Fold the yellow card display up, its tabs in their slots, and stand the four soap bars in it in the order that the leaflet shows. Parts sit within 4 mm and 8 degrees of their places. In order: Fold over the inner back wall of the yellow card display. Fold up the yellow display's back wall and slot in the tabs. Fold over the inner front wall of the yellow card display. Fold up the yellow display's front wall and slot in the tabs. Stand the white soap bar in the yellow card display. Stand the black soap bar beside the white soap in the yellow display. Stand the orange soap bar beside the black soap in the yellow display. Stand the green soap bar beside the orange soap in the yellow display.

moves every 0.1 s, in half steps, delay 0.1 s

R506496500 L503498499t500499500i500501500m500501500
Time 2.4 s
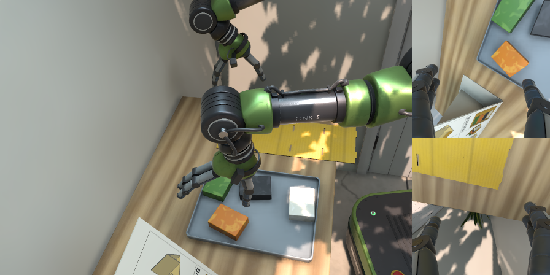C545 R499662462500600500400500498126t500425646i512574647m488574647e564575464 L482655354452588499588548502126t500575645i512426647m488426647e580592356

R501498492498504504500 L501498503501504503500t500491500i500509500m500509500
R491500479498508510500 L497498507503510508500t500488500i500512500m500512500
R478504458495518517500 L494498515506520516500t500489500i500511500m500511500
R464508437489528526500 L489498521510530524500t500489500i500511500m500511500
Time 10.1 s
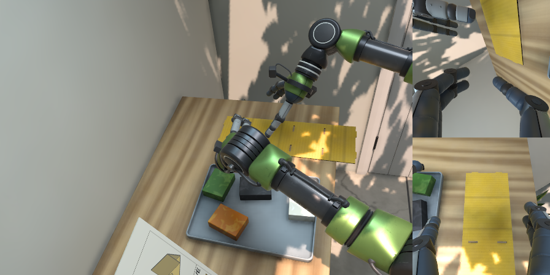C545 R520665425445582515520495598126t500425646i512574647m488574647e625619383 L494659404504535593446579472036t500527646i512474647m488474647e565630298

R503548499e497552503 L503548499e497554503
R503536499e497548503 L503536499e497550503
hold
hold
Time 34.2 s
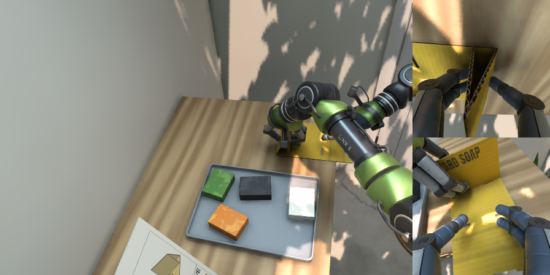C545 R559683419427565522545522586045t500469645i512531647m488532647e664646357 L529686420503596528404495527022t500519644i512479646m488479646e573635318

R516488498462530503500 L503530497501500509500
R516490498461530501500 L503530497500500506500
R518490499461530501500
R518490499461530501500
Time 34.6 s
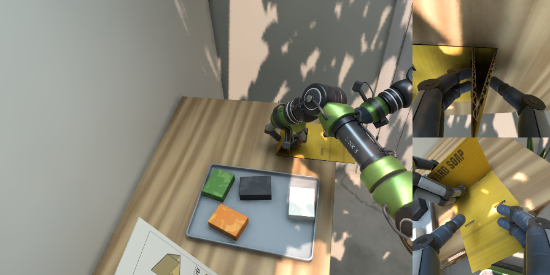C545 R562681418429568519558540571049t500466646i512532647m488533647e667646354 L529687420498595530404489527023t500520644i512480645m488480645e574636317

R520490498461530501500
R520490498461530501500
R520492498461530501500
R522494499462530502500
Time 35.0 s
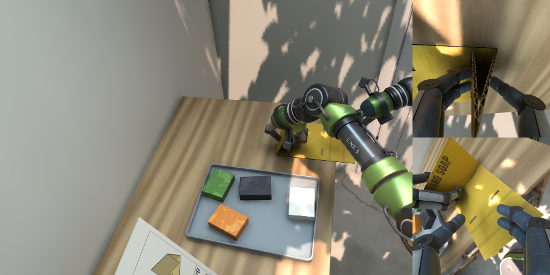C545 R566679418432572515568554549049t500466646i512532647m488533647e669646351 L529687420497595530404488527023t500520644i512480645m488480645e575636316

R524496499461530501500
R524494499461530501500
R525494497461530501500
R527494498461530501500
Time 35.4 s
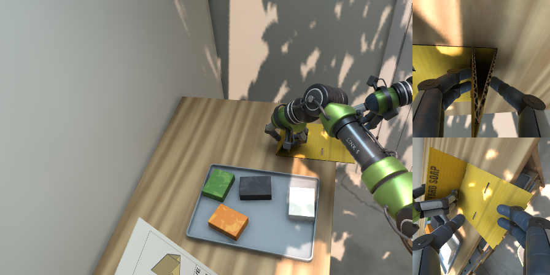C545 R570678417434574510574563524049t500466646i512532647m488533647e672646348 L529687420497595530404488527023t500520644i512480645m488480645e575636316

R527494498461530501500
R527498498462530502500
R524504499465528501500
R522516499470524500500
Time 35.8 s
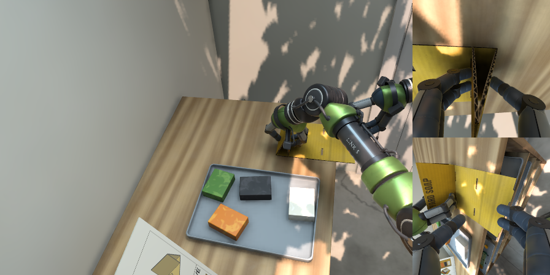C545 R574677417434575504575566497049t500466646i512532647m488533647e675645344 L529687420497595530404488527023t500520644i512480645m488480645e575636316

R513536501478516500500
R505556504
R493566506496504500500
R484562506
